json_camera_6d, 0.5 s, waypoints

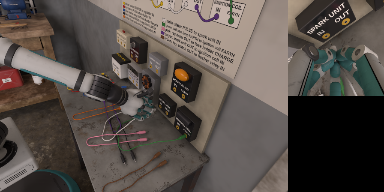R 20 54 734, 63 31 71, -59 79 18, 10, tips 0 -12 145, 11 -4 144, 9 10 145, -9 10 145, -11 -4 144. Base. Camera 553, 5 -80 -59
{"arm": {"position": [0.020, 0.054, 0.734], "rotation": [0.498, 0.533, -0.684, -0.591, 0.786, 0.182], "gripper": 0.010, "thumb": [0.000, -0.012, 0.145], "index": [0.011, -0.004, 0.144], "middle": [0.009, 0.010, 0.145], "ring": [-0.009, 0.010, 0.145], "little": [-0.011, -0.004, 0.144]}, "base": [0.000, 0.000, 0.000]}

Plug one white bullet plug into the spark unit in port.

{"arm": {"position": [0.029, 0.050, 0.737], "rotation": [0.496, 0.533, -0.685, -0.590, 0.786, 0.183], "gripper": 0.000, "thumb": [0.000, -0.011, 0.144], "index": [0.008, -0.003, 0.142], "middle": [0.005, 0.007, 0.142], "ring": [-0.005, 0.007, 0.143], "little": [-0.008, -0.003, 0.143]}, "base": [0.000, 0.000, 0.000]}
